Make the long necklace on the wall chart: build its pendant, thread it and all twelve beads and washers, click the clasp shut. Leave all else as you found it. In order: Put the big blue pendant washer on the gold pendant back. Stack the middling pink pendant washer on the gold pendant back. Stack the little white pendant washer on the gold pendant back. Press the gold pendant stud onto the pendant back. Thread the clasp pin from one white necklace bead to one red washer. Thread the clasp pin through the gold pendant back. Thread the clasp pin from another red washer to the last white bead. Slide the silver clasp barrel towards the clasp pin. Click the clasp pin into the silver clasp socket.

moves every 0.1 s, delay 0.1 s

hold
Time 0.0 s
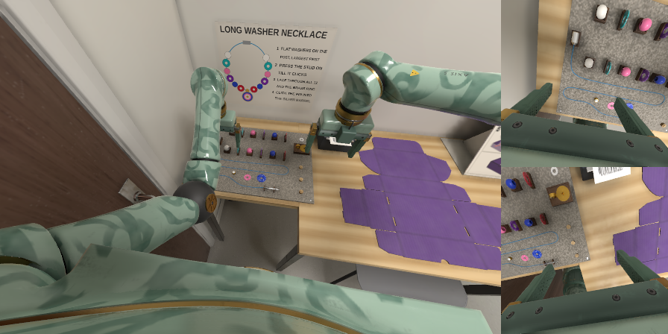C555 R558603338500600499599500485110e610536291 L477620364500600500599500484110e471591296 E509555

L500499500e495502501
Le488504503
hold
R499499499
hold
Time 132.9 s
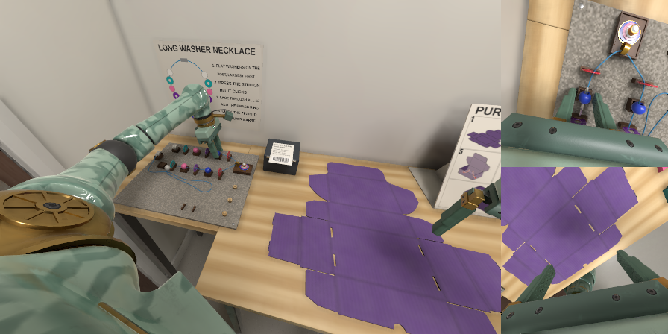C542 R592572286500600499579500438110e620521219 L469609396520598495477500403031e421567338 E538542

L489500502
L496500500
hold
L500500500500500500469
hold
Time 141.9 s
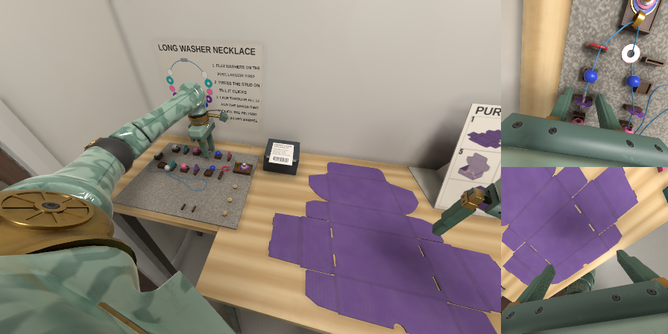C542 R592572285500600499579500438110e620521219 L462609398509600497477499403042e420565338 E538542

hold
hold
hold
hold
hold
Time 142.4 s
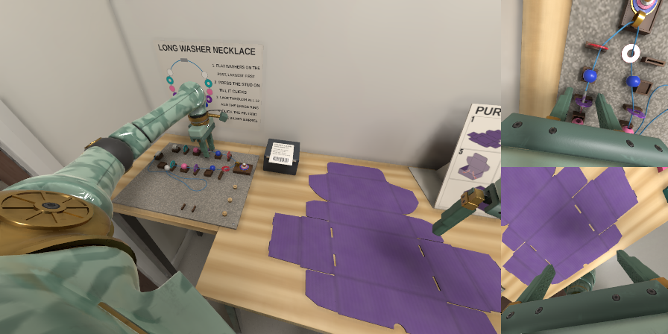C542 R592572285500600499579500438110e620521219 L462609398509600497477499403042e420565338 E538542

hold
hold
hold
hold
hold
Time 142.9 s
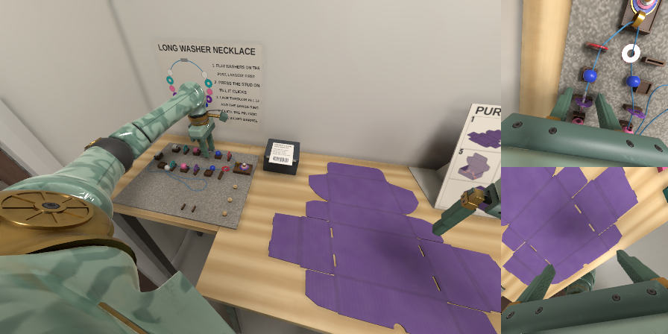C542 R592572285500600499579500438110e620521219 L462609398509600497477499403042e420565338 E538542

hold
hold
hold
hold
hold
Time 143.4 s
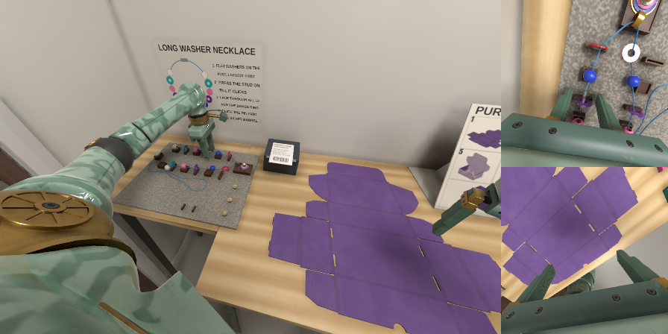C542 R592572285500600499579500438110e620521219 L462608398509600497477499403042e420565338 E538542

hold
hold
hold
hold
hold
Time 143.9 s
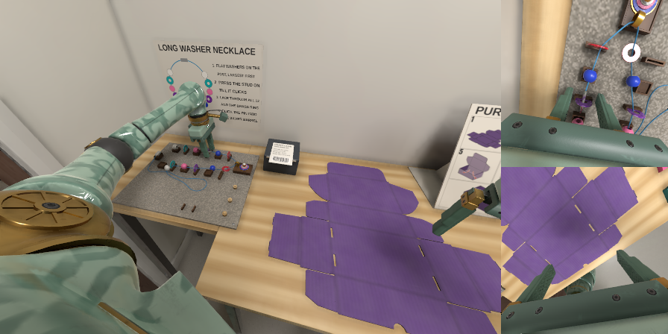C542 R592572285500600499579500438110e620521219 L462608398509600497477499403042e420565338 E538542

hold
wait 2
L503499499499500496472
L506499498498500492500
L506499498498500490500
L506498498498500491500
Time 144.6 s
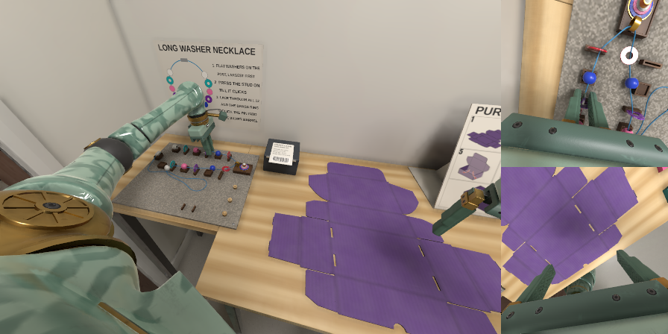C542 R592572285500600499579500438110e620521219 L463608398517598495477499403014e419565338 E538542

L504499498499500494500
L502499499
hold
hold
L500500500500500500487
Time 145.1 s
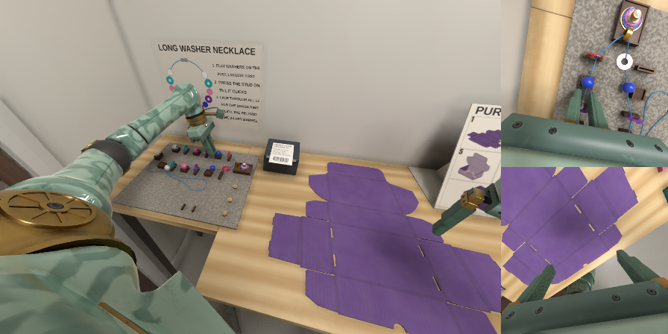C542 R592572285500600499579500438110e620521219 L465608397524597494477500403014e418566337 E538542

hold
hold
hold
hold
hold
L500500499501500506500
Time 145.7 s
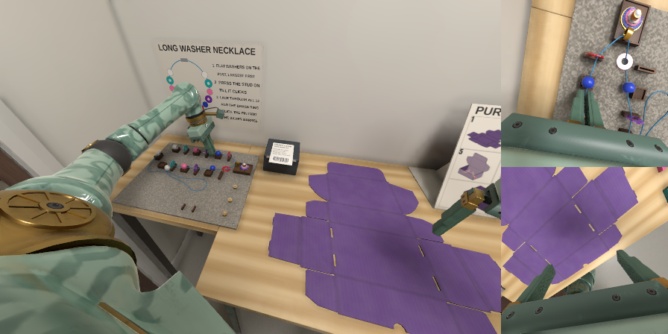C542 R592572285500600499579500438110e620521219 L465608398524597494477500403005e418566337 E538542

L500501499503500512500
L500501500504500514500
L500500500503500513500
L499500500502500510500
L498500500501500506500
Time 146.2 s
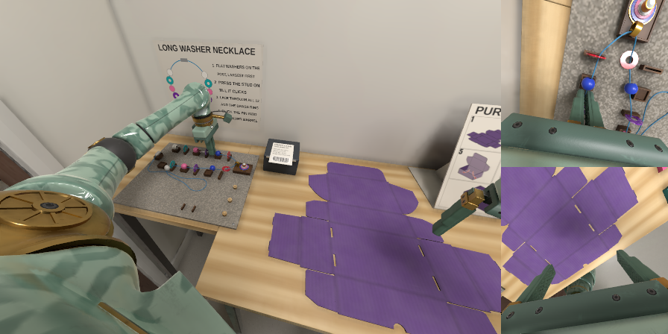C542 R592572285500600499579500438110e620521219 L465609398504600499477500403005e422565339 E538542

L494500501
L490500501
L491500501
L495500501500500500537
L499500500
